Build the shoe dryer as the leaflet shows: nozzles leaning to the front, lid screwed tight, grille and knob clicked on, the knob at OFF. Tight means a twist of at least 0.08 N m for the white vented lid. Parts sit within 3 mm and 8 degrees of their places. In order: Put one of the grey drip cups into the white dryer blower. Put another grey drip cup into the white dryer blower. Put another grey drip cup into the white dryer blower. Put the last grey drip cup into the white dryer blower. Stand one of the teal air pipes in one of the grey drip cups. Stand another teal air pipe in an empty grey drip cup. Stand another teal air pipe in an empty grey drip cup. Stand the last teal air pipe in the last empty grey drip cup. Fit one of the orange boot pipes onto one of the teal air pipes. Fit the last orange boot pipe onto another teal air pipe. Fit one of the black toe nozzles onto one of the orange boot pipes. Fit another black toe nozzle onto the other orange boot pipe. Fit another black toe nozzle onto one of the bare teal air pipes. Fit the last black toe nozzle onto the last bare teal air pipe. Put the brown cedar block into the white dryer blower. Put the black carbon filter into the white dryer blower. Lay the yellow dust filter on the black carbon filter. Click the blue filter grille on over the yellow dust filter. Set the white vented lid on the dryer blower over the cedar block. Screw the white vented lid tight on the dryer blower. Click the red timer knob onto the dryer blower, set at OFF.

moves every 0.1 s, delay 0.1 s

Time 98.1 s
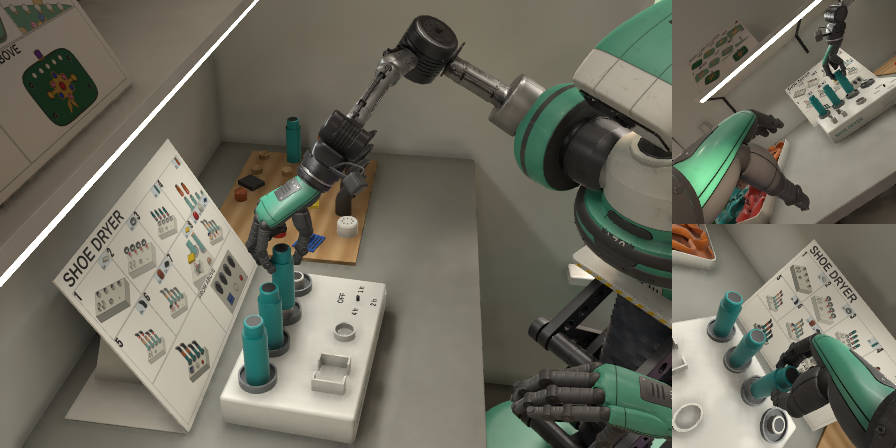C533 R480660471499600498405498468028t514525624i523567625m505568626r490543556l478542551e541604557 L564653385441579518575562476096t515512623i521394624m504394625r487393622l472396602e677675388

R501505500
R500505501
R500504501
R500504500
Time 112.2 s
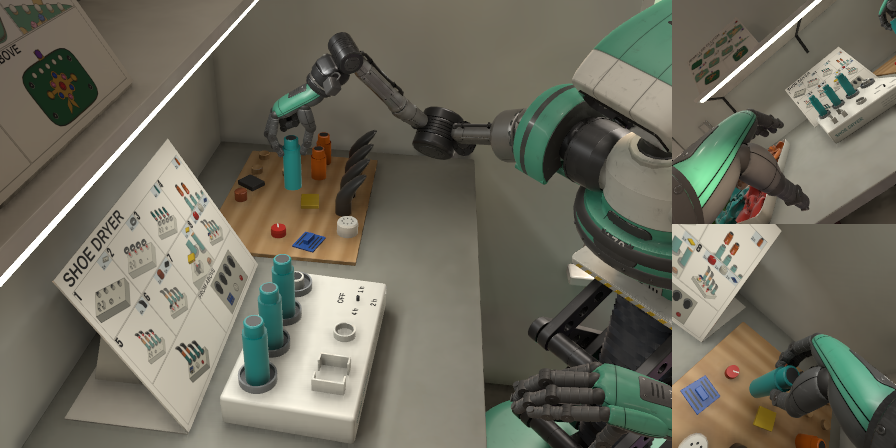C533 R479656559500600501400500505028t515525624i524567625m506568625r490543556l478542551e557663595 L564653385441579518575562476096t515512623i521394624m504394625r487393622l472396602e677675388

R505495454499495500500
R504495453499494500500
R504497451499494500500
R504497450499495501500
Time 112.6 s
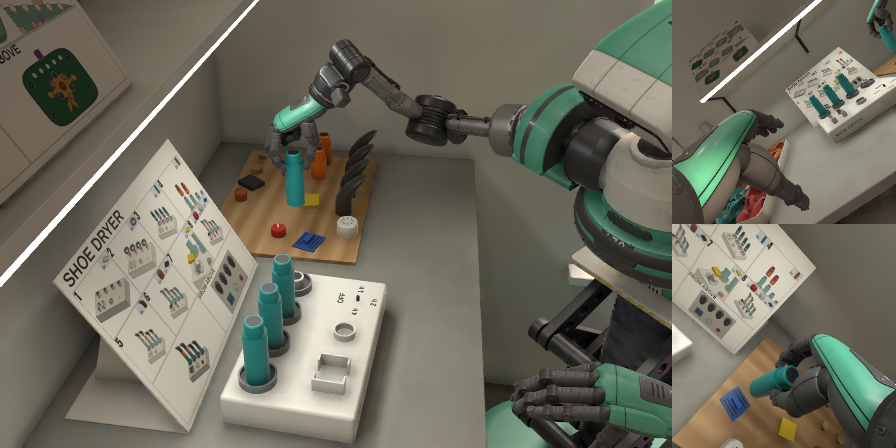C533 R481654540500600501400500497028t515525624i524567625m506568625r490543556l478542551e552655594 L564653385441579518575562476096t515512623i521394624m504394625r487393622l472396602e677676388

R503498450499495501500
R503498452499495500500
R503498452499495500500
R503497452499496501500
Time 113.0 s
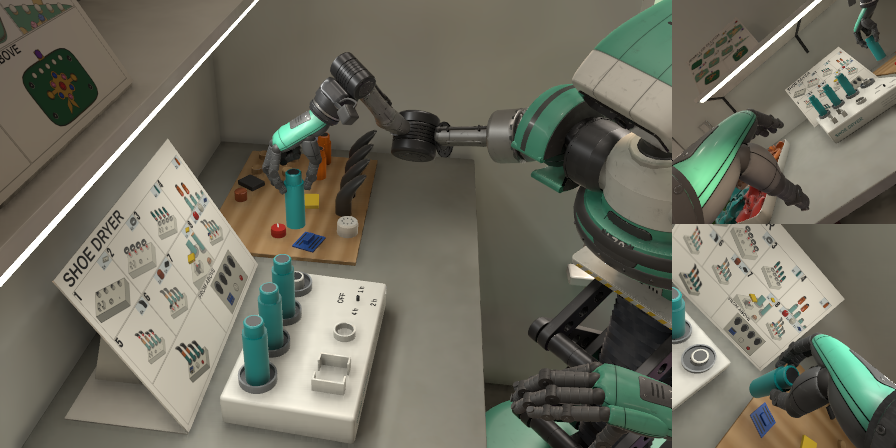C533 R482653519500600500400500490028t515525624i524567625m506568625r490543556l478542551e543658580 L564653385441579518575562476096t515512623i521394624m504394625r487393622l472396602e677676388

R503497453499496501500
R503498455499496501500
R503500460499497500500
R503502466500498500500
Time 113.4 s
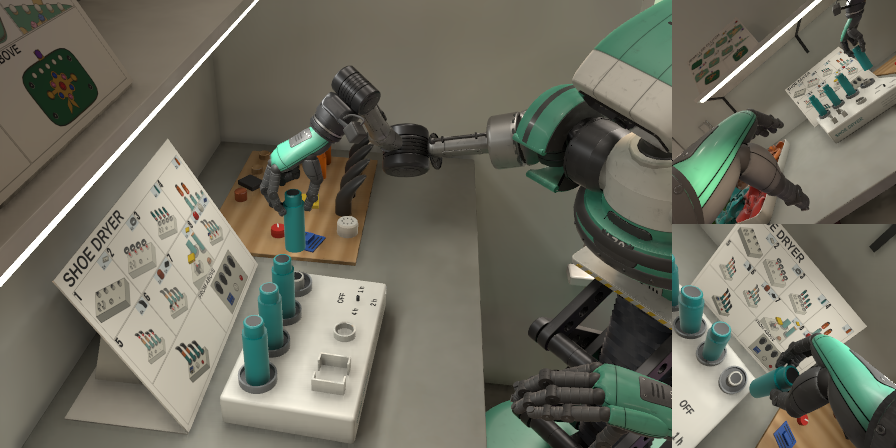C533 R483653499499600499401499484028t515525624i524567625m506568625r490543556l478542551e536658565 L564653385441579518575562476096t515512623i521394624m504394625r487393622l472396602e677676388

R502506476500498501500
R501512487
R501514495499499500500
R500510499
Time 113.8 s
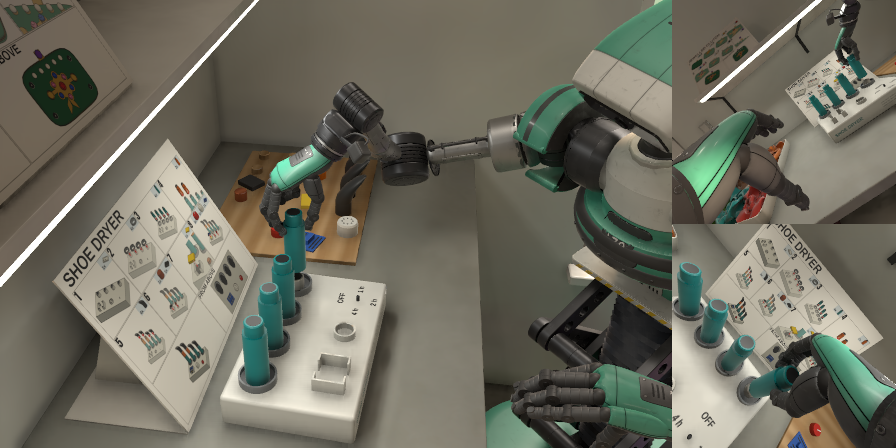C533 R484656490499600499402499482028t515525624i524567625m506568625r490543556l478542551e535659557 L564653385441579518575562476096t515512623i521394624m504394625r487393622l472396602e677676388

R500505501
hold
hold
hold
R500500499501500501500
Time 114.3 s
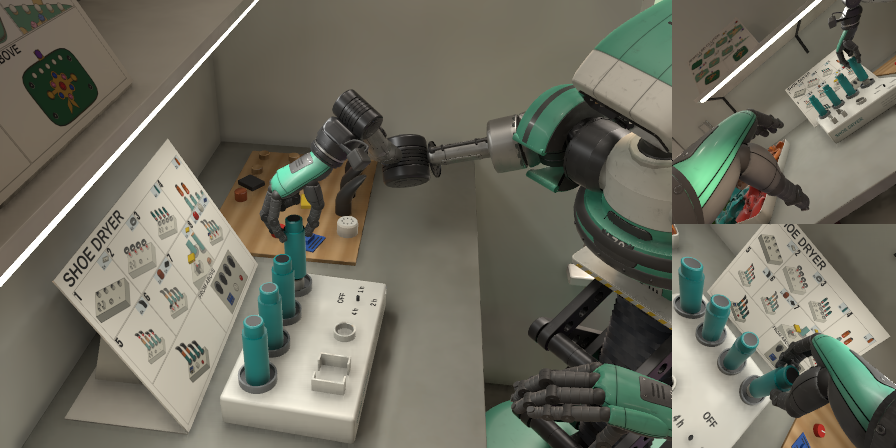C533 R483658490499600499402499482028t515525624i524567625m506568625r490543556l478542551e535661558 L564653385441579518575562476096t515512623i521394624m504394625r487393622l472396602e677676388

R500502498502500501500
R501504498502500501500
R501504499
R500504500
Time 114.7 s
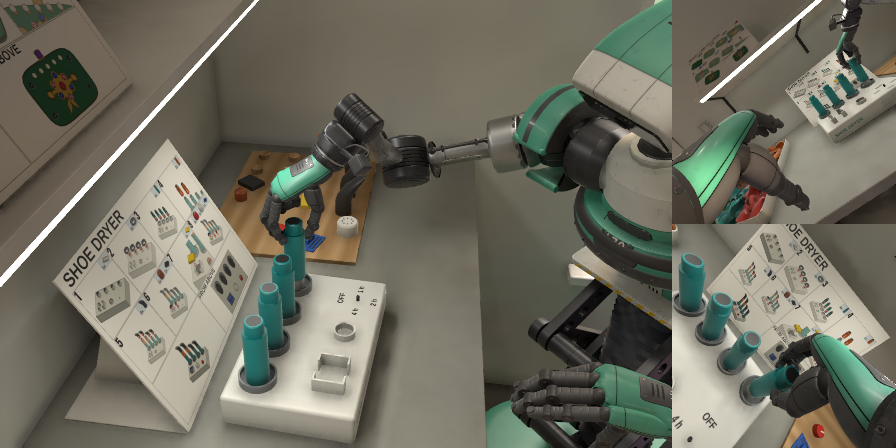C533 R484660490498600501402498482028t515525624i524567625m506568625r490543556l478542551e535661558 L564653385441579518575562476096t515512623i521394624m504394625r487393622l472396602e677676388

R500505500
R500505500
R500505500
R500504500
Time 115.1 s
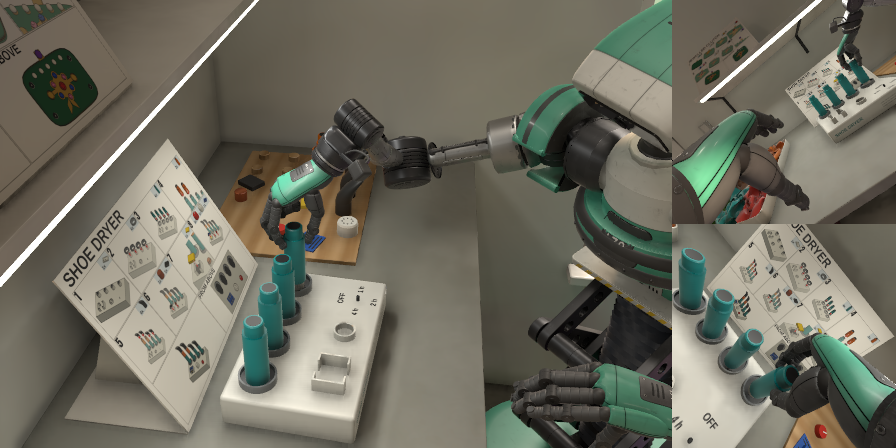C533 R483662490498600501402498482028t515525624i524567625m506568625r490543556l478542551e536662558 L564653385441579518575562476096t515512623i521394624m504394625r487393622l472396602e677676388

R500504500
R500504500
R501505501
R501505501
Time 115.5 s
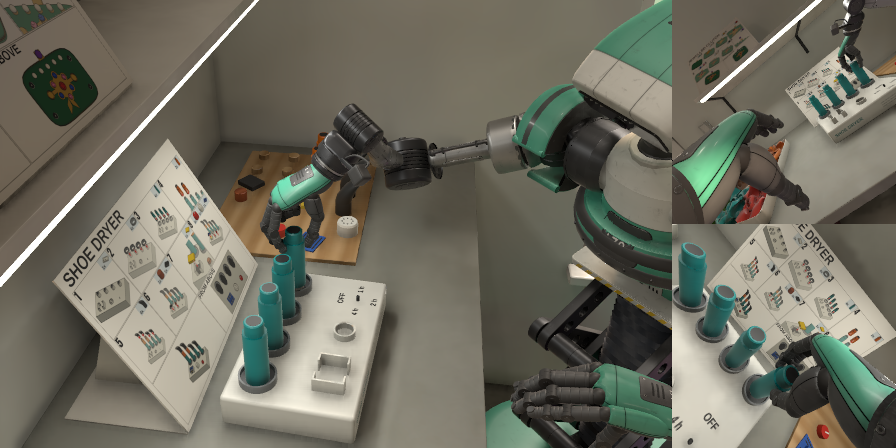C533 R483664490498600501402498482028t515525624i524567625m506568625r490543556l478542551e536663559 L564653385441579518575562476096t515512623i521394624m504394625r487393622l472396602e677676388

R500505501
hold
R500501500
hold
hold
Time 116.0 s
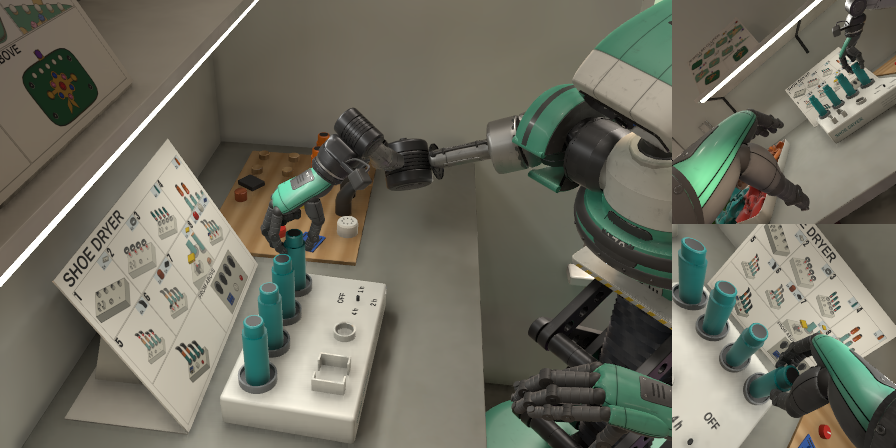C533 R483665490498600501402498482030t515524624i524568625m506569625r490543556l478542551e537664560 L564653385441579518575562476096t515512623i521394624m504394625r487393622l472396602e677676388

Rt501512498i499494499m500493498
Rt501500500i500500501m500499500
Rt500499500i500501500m500501500
Rt500499500i500502500m500502500
Rt500499500m500502500
Rt500498500i500503500m500503500
Rt500492500i500508500m500508500r500498504l500499503
Rt500491500i499510500m500509500
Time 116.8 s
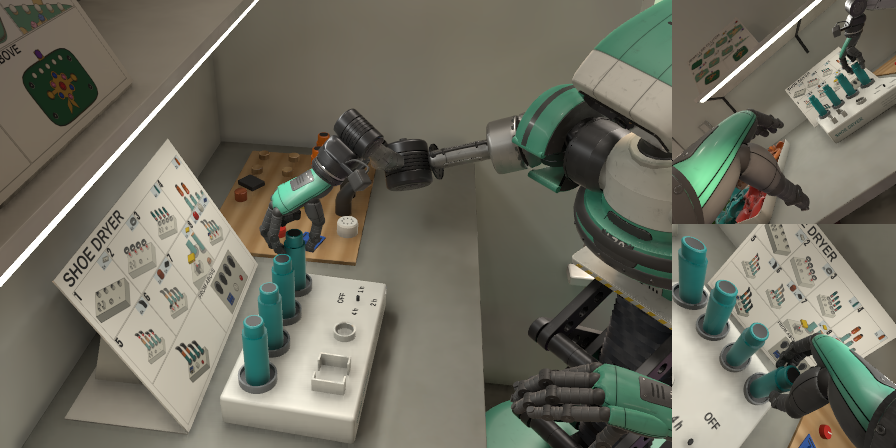C533 R483666490498600501402498482034t515522624i525570625m506572625r490543556l478542551e537664560 L564653385441579518575562476096t515512623i521394624m504394625r487393622l472396602e677676388

Rr500498507l501498506
Rt500497500r500500504
Rr500500504l500500503
Rl500500502
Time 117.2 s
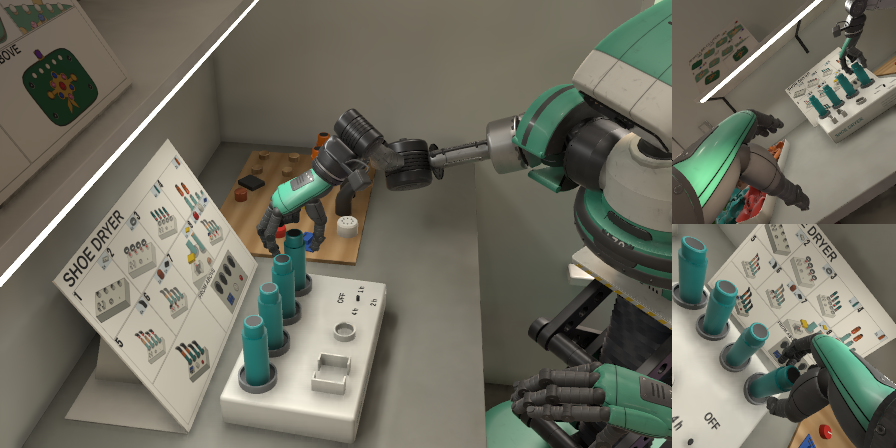C533 R483666490498600501402498482052t515514624i524580625m506580625r490541562l479539556e537664560 L564653385441579518575562476096t515512623i521394624m504394625r487393622l472396602e677676388

Rr500500502l500500502
hold
Rr500499501
Rr500499501l500500501
hold
R501496500e501498498 L501496500e498499502
R501487501e505495494 L501488501e495496505
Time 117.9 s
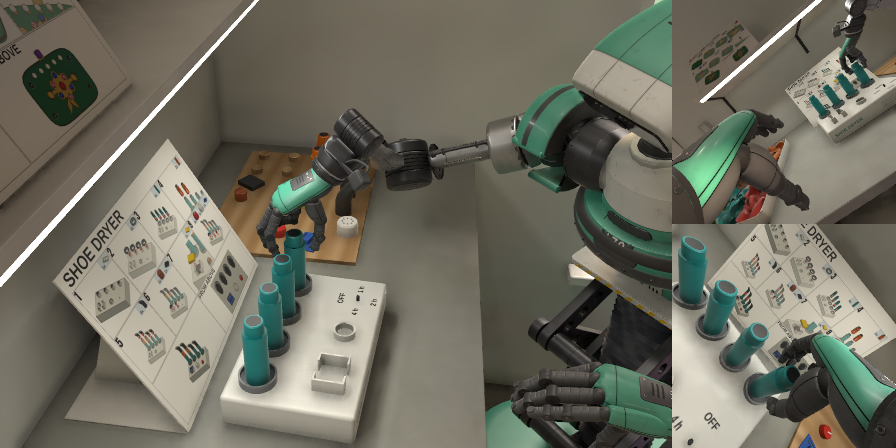C533 R483666490498600501402498482052t515513624i524580625m506580625r490540566l479539560e537664560 L564653385441579518575562476096t515512623i521394624m504394625r487393622l472396602e677676388

R501477501500500501500e508488491 L502478501499500501500e494488507
R502473501e510484489 L502473501e494482507
R502473500e510483488 L501473501e494479506
R500478500e510483489 L499478500e494480506
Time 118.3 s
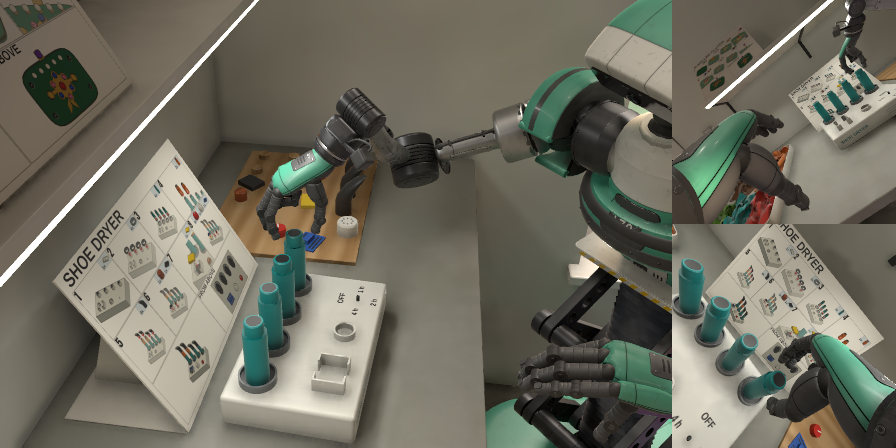C533 R484655490497600501402497482052t515513624i524580625m506580625r490540566l479539560e539660556 L565644385440578518574562476096t515512623i521394624m504394625r487393622l472396602e675671390

R498485499e511485491 L498485499501500499500e496482507
R498494499500500499500e511492492 L498493499e497488508
R500501499e507500493 L499500500e498497505
R500503500
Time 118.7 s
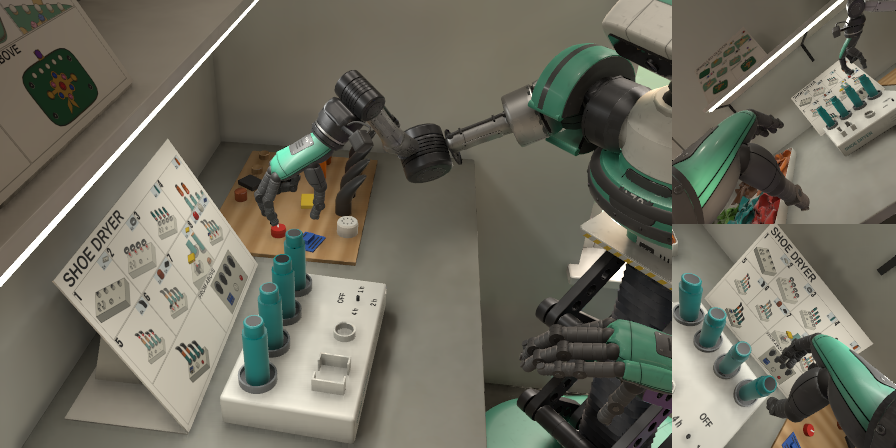C533 R484650490498600501402499482052t515513624i524580625m506580625r490540566l479539560e544653552 L564638385441579519575562476096t515512623i521394624m504394625r487393622l472396602e673664393

hold
hold
hold
R502498507500501500500
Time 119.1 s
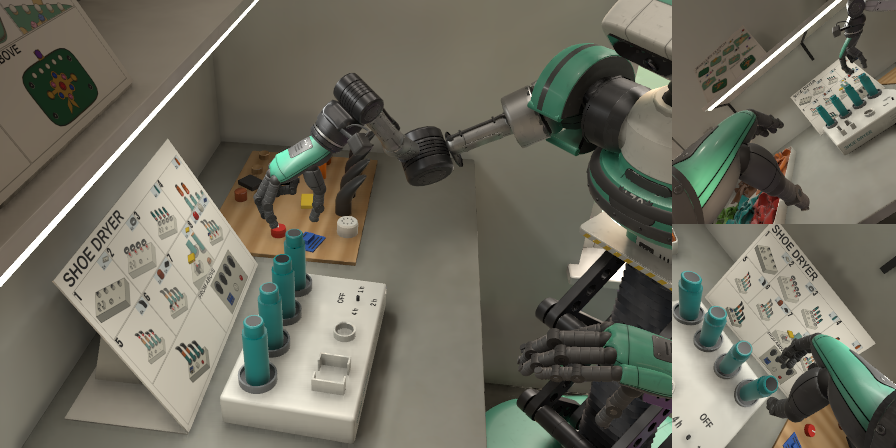C533 R483651490498600501402498482052t515513624i524580625m506580625r490540566l479539560e544655551 L564639385441579519575562476096t515512623i521394624m504394625r487393622l472396602e672664393

R501499515
R501500529500502500500
R500501540500504500500
R500501546500504499500
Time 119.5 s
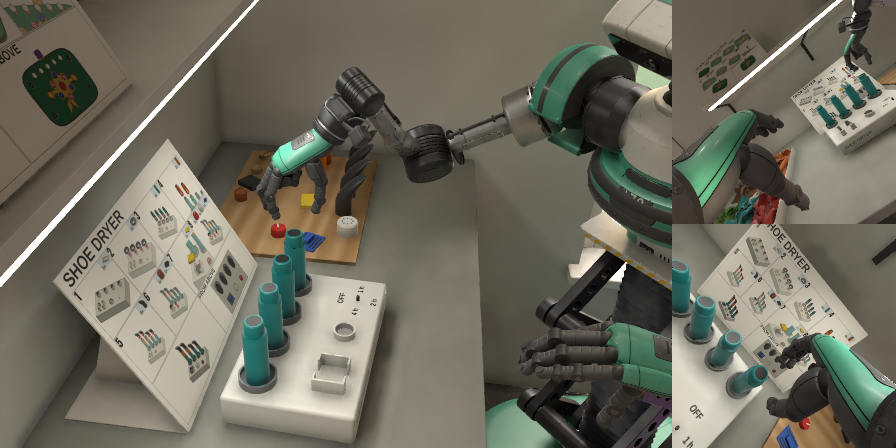C533 R484651498498600501401498484052t515513624i524580625m506580625r490540566l479539560e545656556 L564639385441579519575562476096t515512623i521394624m504394625r487393622l472396602e672664393

R500500547500504499500
R500499548500504499500
R500499548500505500500
R500500549500505500500
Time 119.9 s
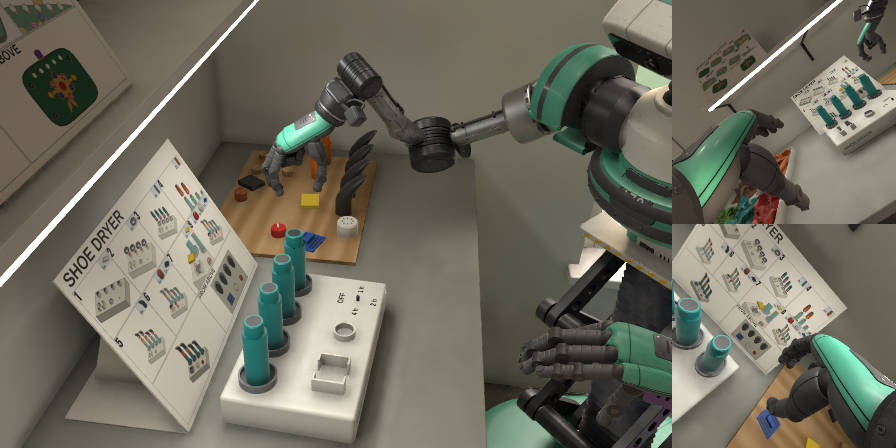C533 R484651518499600500400499490052t515513624i524580625m506580625r490540566l479539560e550657569 L564639385441579519575562476096t515512623i521394624m504394625r487393622l472396602e672664393

R500501549500504499500
R500501549500504499500
R500501548500504499500
R500502547500504499500
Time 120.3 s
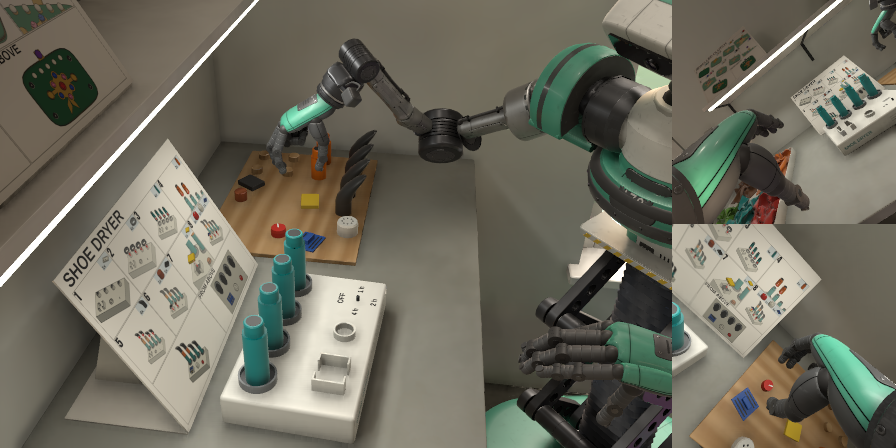C533 R484652539499600500400499497052t515513624i524580625m506580625r490540566l479539560e556658582 L564639385441579519575562476096t515512623i521394624m504394625r487393622l472396602e672664393

R501503547501504499500
R502504547501504500500
R503505547
R504506547500502500500
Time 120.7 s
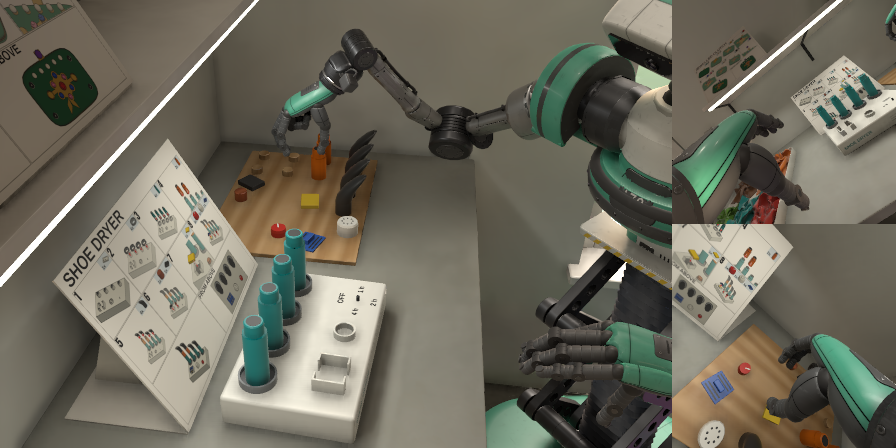C533 R485653559500600500400500502052t515513624i524580625m506580625r490540566l479539560e564660589 L564639385441579519575562476096t515512623i521394624m504394625r487393622l472396602e672664393

R504508547500502499500
R504509547501502499500
R504511546501502500500
R505511546501502500500
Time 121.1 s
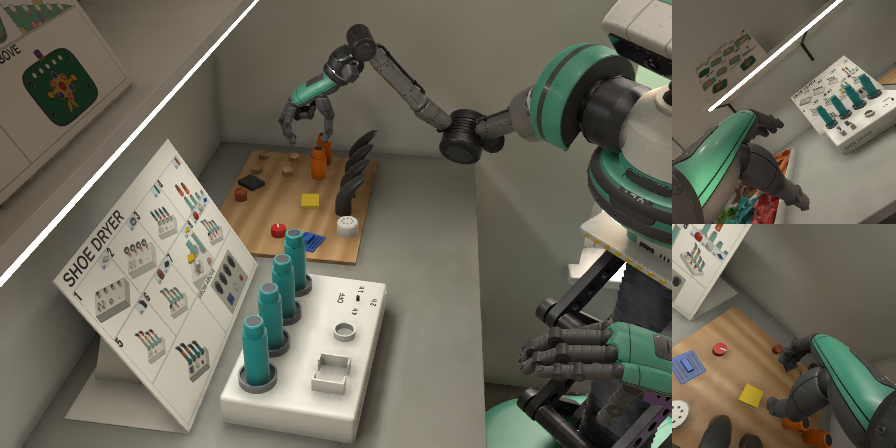C533 R487657579500600499400500505052t515513624i524580625m506580625r490540566l479539560e571664593 L564639385441579519575562476096t515512623i521394624m504394625r487393622l472396602e672664393

R506510547
R507510548501501500500
R506511547501502500500
R505515541
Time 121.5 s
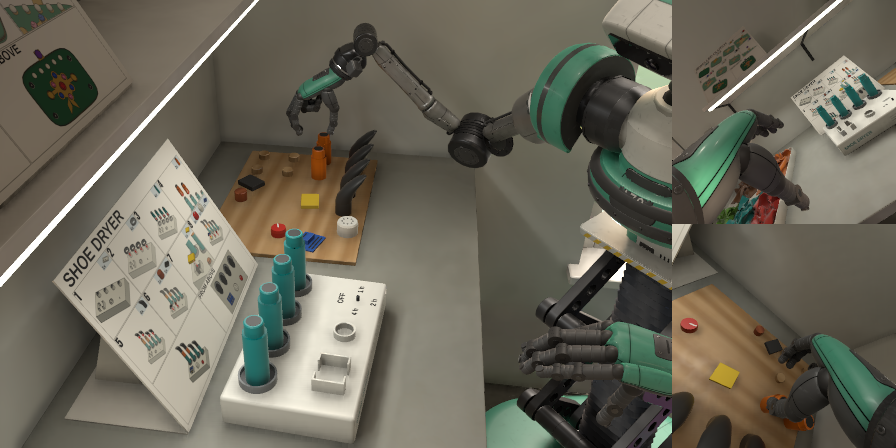C533 R490661599500600500400500506052t515513624i524580625m506580625r490540566l479539560e577667595 L564639385441579519575562476096t515512623i521394624m504394625r487393622l472396602e672664393

R503520533500501500500
R501522520
R500522508
R500517502
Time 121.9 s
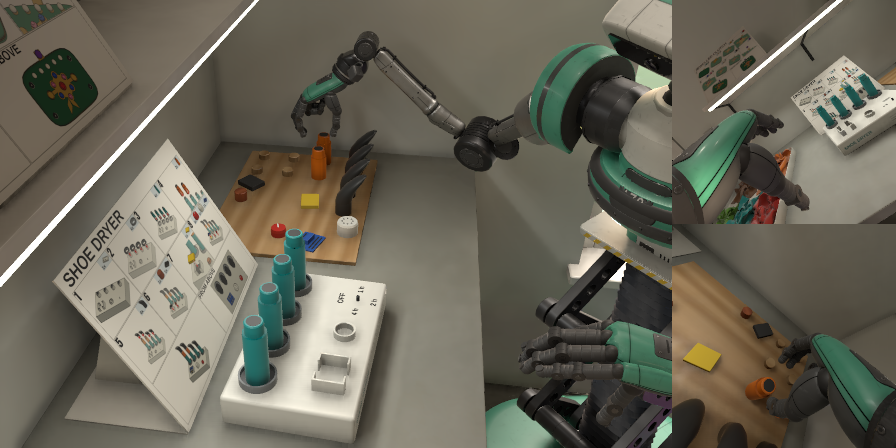C533 R491670610500600499400500508052t515513624i524580625m506580625r490540566l479539560e581669595 L564639385441579519575562476096t515512623i521394624m504394625r487393622l472396602e672664393

R501511500
hold
R500501500
hold
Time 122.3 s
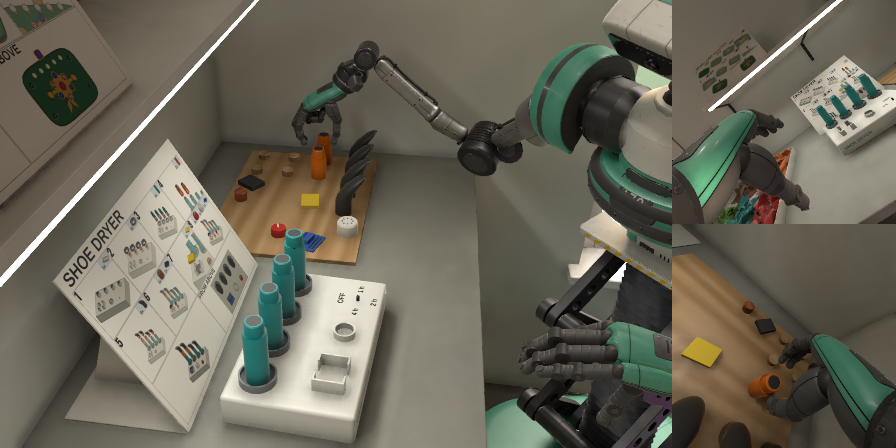C533 R491674611500600500400500508052t515513624i524580625m506580625r490540566l479539560e583671594 L564639385441579519575562476096t515512623i521394624m504394625r487393622l472396602e672664393

hold
R500503500
R501507500
R501512500
R500514500
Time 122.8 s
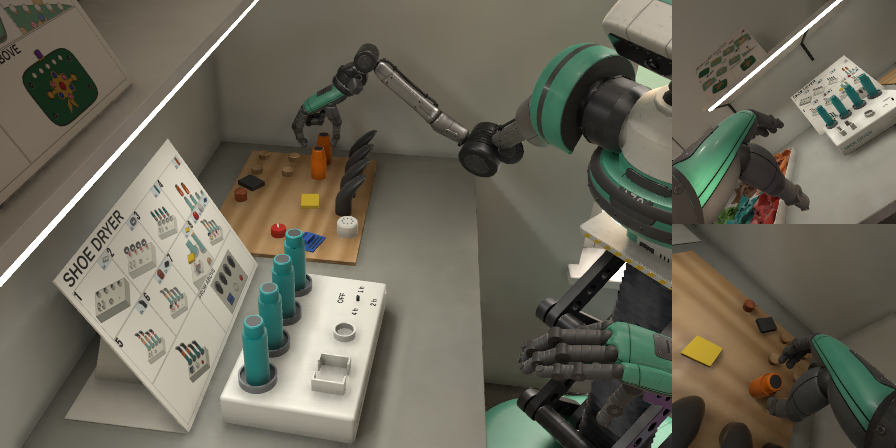C533 R491676611500600500400500508052t515513624i524580625m506580625r490540566l479539560e584672593 L564639385441579519575562476096t515512623i521394624m504394625r487393622l472396602e672664393

R500515500
R500515500
R500514500
R500511500
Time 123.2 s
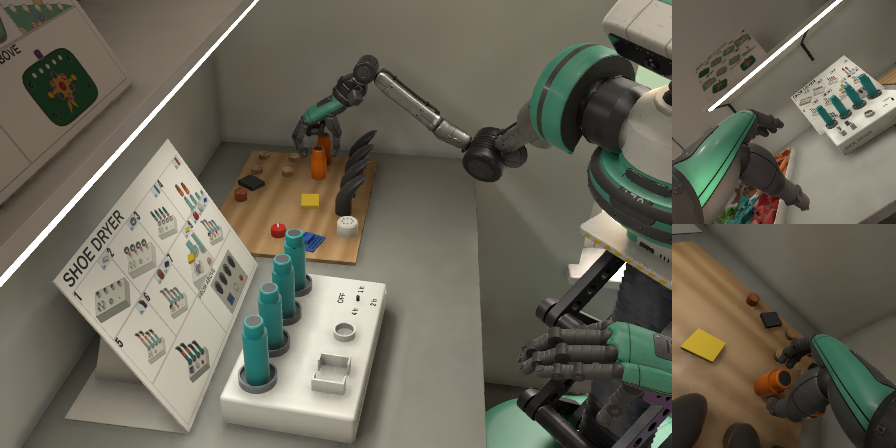C533 R491683611500600500400500508052t515513624i524580625m506580625r490540566l479539560e586674592 L564639385441579519575562476096t515512623i521394624m504394625r487393622l472396602e672664393

R501507500
R501504500
R500502500
hold
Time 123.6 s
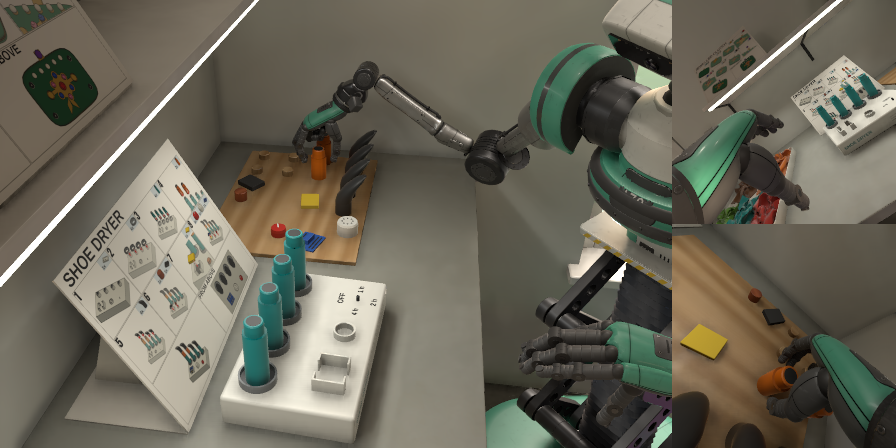C533 R491685610500600500400500508052t515513624i524580625m506580625r490540566l479539560e587675591 L564639385441579519575562476096t515512623i521394624m504394625r487393622l472396602e672664393

hold
Rt500503500i500497500m500497500
Rt500509500i500492500m500491500
Rt500512500i500488500m500488500
Rt500511500i500488500m500488500
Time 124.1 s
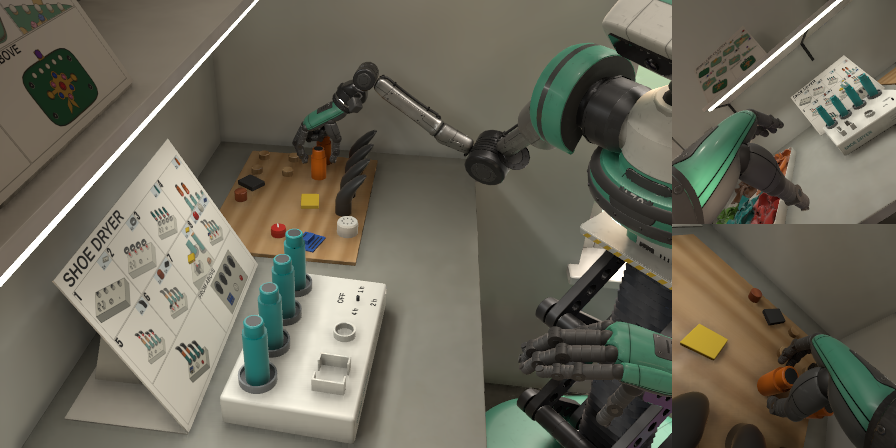C533 R491686610500600500400500508046t515516624i524577625m506577625r490540566l479539560e587675591 L564639385441579519575562476096t515512623i521394624m504394625r487393622l472396602e672664393

Rt500509500i500495500m500495500
Rt500499500i500499500m500499500
Rt501509498i499496499m500496498r500500499l500500499
Rt502519494i499490497m500490496r500500497l501500497
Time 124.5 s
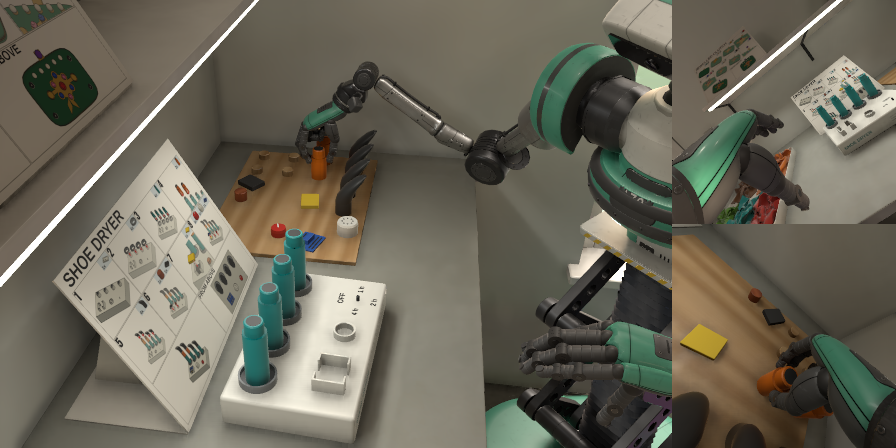C533 R491685610500600500400500508032t515522625i524569626m506570626r490540566l479539560e587675591 L564639385441579519575562476096t515512623i521394624m504394625r487393622l472396602e672664393

Rt502526492i498487496m500488495
Rt502524492r500500497
Rt502525492i498486496m499486495r500500497l500500498
Rl500500498
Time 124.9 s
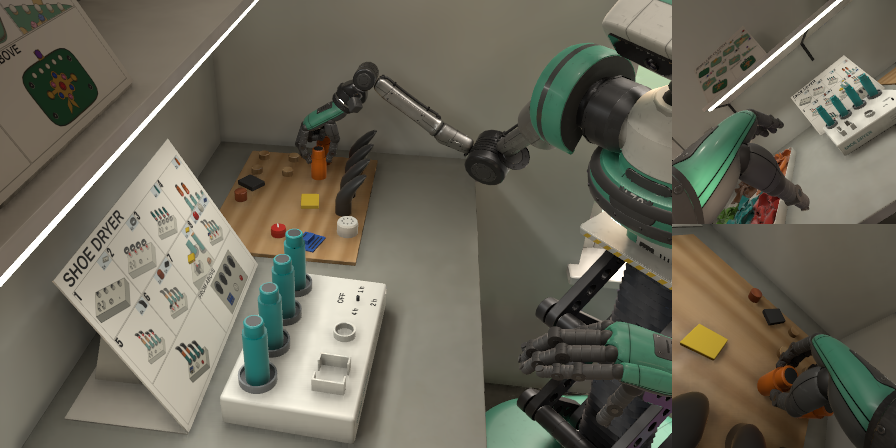C533 R491686610500600500400500508029t515525624i523568625m507569625r490540562l479539557e587675591 L564639385441579519575562476096t515512623i521394624m504394625r487393622l472396602e672664393

Rr500500497l500500498
R501499500r500500497l500501498
R501496500
R500492500r499501498l500501498
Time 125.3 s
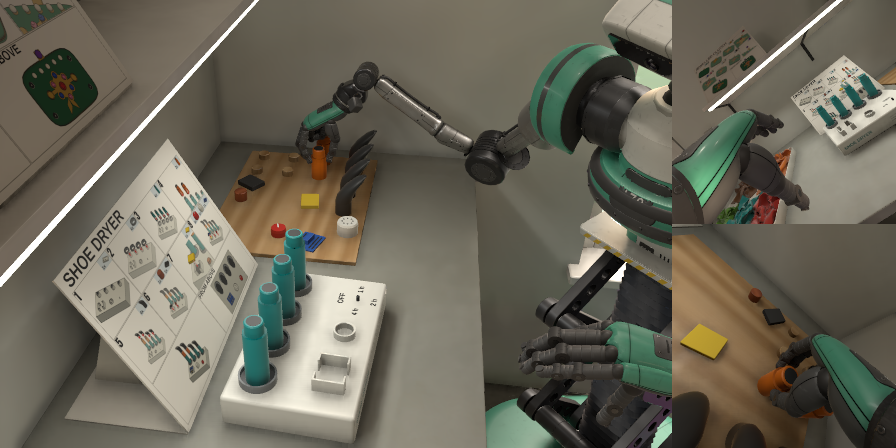C533 R491685610500600500400500508028t515525624i524568625m506568625r491540559l479540554e587675591 L564639385441579519575562476096t515512623i521394624m504394625r487393622l472396602e672664393

R499485500
R499478499
R498471493m500487496r500501499l500501498
R497468484500499500500
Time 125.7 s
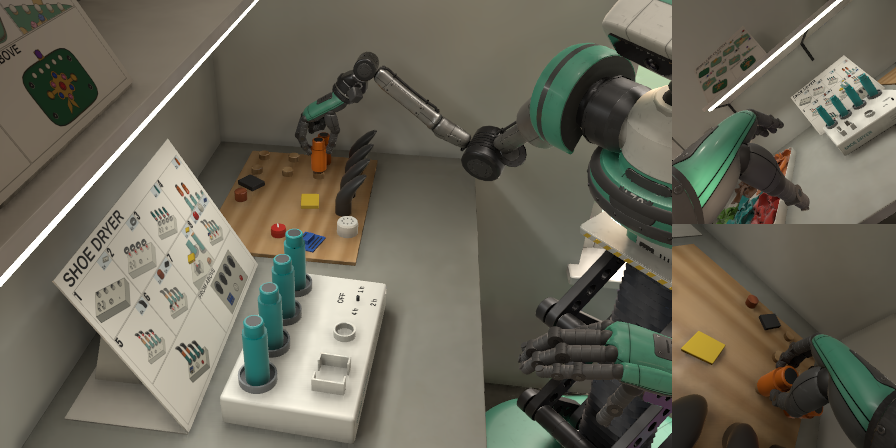C533 R491678610500600500400500508028t515525624i524568625m506568625r490541557l478541552e585674592 L564639385441579519575562476096t515512623i521394624m504394625r487393622l472396602e672664393

R497473472500497500500
R496480462500495500500m500487495r500501499
R496483456500495500500
R496483455500495500500
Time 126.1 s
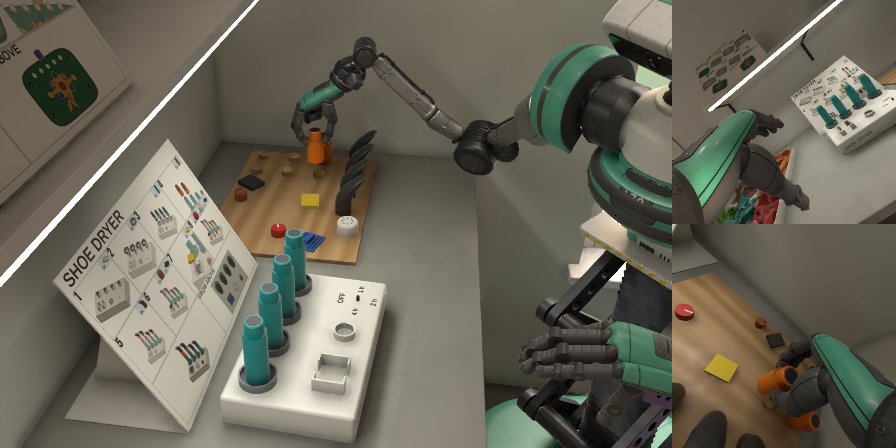C533 R489668597500600500400500503028t515525624i524568625m506568626r490542556l478542551e580670593 L564639385441579518575562476096t515512623i521394624m504394625r487393622l472396602e672664393

R496483455500495500500
R496483454499495500500
R496483454499495500500
R496484455500494500500
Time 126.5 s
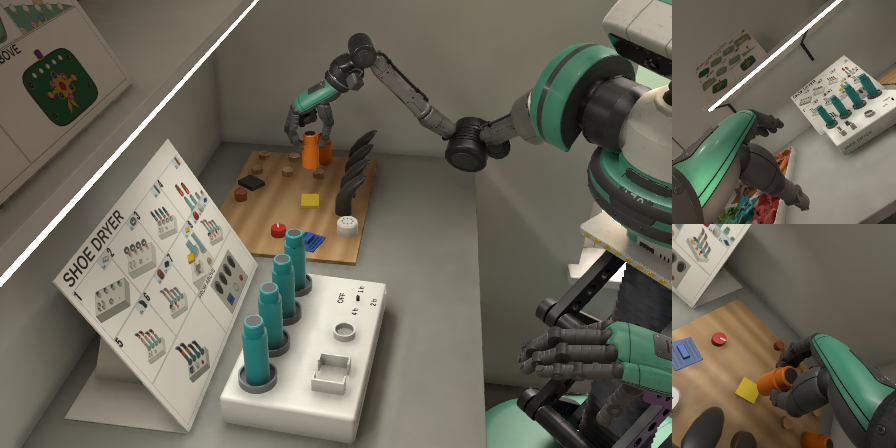C533 R487661578500600500400500496028t515525624i524568625m506568626r490542556l478542551e575668592 L564639385441579518575562476096t515512623i521394624m504394625r487393622l472396602e672664393

R495484455500494500500
R495484455499495500500
R495484456499495500500
R495484457499495500500
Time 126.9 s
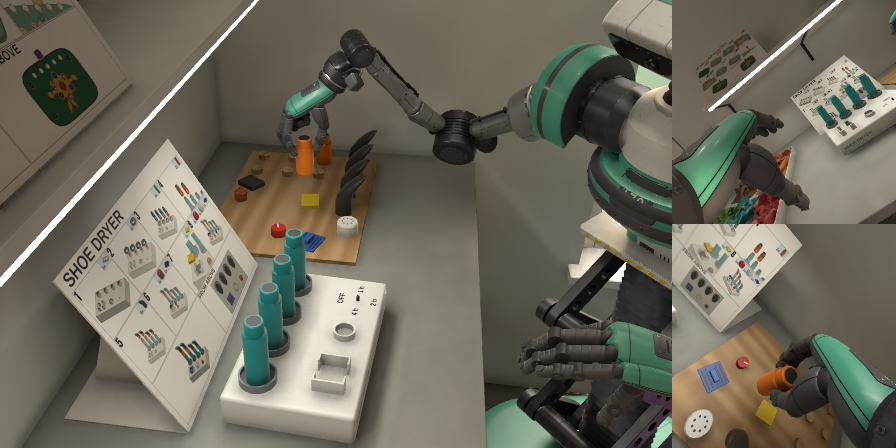C533 R485654559500600501401500488028t515525624i524568625m506568625r490542556l478542551e567663590 L564639385441579518575562476096t515512623i521394624m504394625r487393622l472396602e672664393

R496484456499495500500
R496483455499495500500
R496484454499495500500
R495485454499495501500
